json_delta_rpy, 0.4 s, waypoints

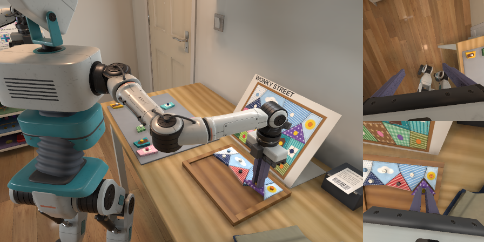R -66 -733 842, 0 0 -100, -82 -57 0, 12. L 332 280 1045, 0 0 -100, 50 -87 0, 128. Base. Camera -713 -571 1451, 85 13 -52, 15 -99 0

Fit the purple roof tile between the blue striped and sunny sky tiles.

{"right": {"position": {"x": 1.3, "y": -0.7, "z": -7.2}, "rotation": {"roll": 0.0, "pitch": 0.0, "yaw": -0.3}, "grip": 0.00}, "left": {"position": {"x": 0.0, "y": 0.0, "z": 0.1}}}
